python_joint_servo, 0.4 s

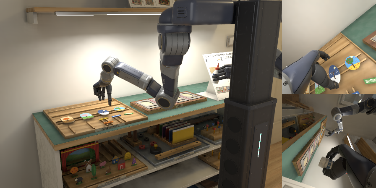R joints -38 -52 71 110 -54 73 23, 326 -309 995, 91 17 -39, -12 98 15, 31, tips 16 21 124, 24 67 125, 7 67 125, -10 42 58, -21 41 53. L joints -24 32 57 98 -6 -85 -38, 520 300 918, 0 0 -100, -100 1 0, 86, tips 15 4 124, 24 -97 126, 7 -97 125, -10 -40 66, -21 -39 59. Torso joints 629. Base. Camera -711 851 1337, 82 -51 -28, -53 -85 -1
right.servo_j([-0.659, -0.911, 1.232, 1.915, -0.944, 1.271, 0.394])
right.gripper.move(0.031)
right.move_thumb(0.016, 0.021, 0.124)
right.move_index(0.024, 0.067, 0.125)
right.move_middle(0.007, 0.067, 0.125)
right.move_ring(-0.010, 0.042, 0.058)
right.move_little(-0.021, 0.041, 0.053)
left.servo_j([-0.420, 0.562, 0.997, 1.706, -0.096, -1.481, -0.655])
left.gripper.move(0.086)
left.move_thumb(0.015, 0.004, 0.124)
left.move_index(0.024, -0.097, 0.126)
left.move_middle(0.007, -0.097, 0.125)
left.move_ring(-0.010, -0.040, 0.066)
left.move_little(-0.021, -0.039, 0.059)
torso.move(0.629)
base.move(0.000, 0.000, 0.000)

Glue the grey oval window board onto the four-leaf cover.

right.servo_j([-0.686, -0.901, 1.144, 2.009, -1.100, 1.211, 0.329])
right.gripper.move(0.017)
right.move_thumb(0.016, 0.029, 0.123)
right.move_index(0.023, 0.065, 0.125)
right.move_middle(0.006, 0.064, 0.124)
left.servo_j([-0.261, 0.616, 0.984, 1.637, -0.071, -1.503, -0.777])
left.move_thumb(0.015, 0.004, 0.125)
left.move_index(0.024, -0.098, 0.125)
torso.move(0.627)
